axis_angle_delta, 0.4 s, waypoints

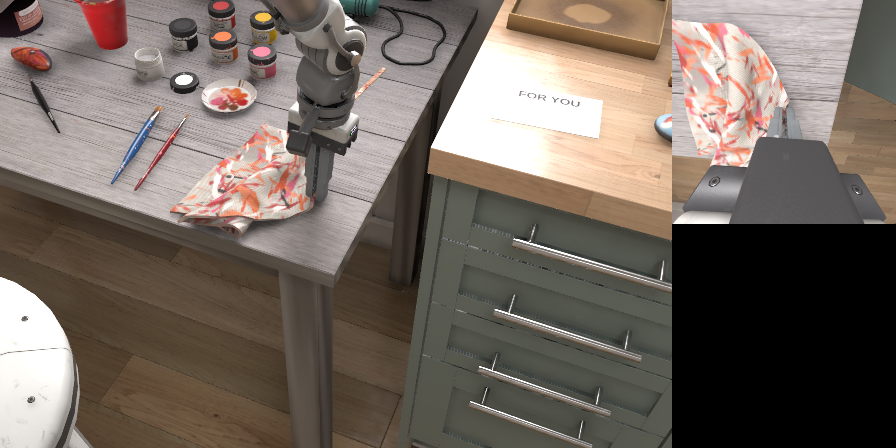R 513 195 765, -6 7 -100, 65 -75 -9, 4. Camera 258 -483 1463, 26 63 -73, 92 -38 0

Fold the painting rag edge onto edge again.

position: -0.3 1.3 3.3; rotation: -0.62 -0.43 -0.65 9.0; gripper: 0.5
